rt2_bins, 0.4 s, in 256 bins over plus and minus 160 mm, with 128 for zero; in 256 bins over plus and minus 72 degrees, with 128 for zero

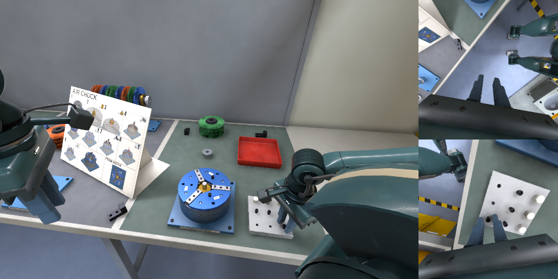R 213 -398 36, 0 0 -100, 97 -25 0, 19. L 399 30 259, 0 0 -100, -96 27 0, 22. Base. Head -37 34. Camera 100 -53 518, 66 -50 -57, -60 -80 0

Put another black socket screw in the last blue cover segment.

0 128 128 128 128 128 128 254 128 128 128 128 128 128 204 128 128 128 128 128
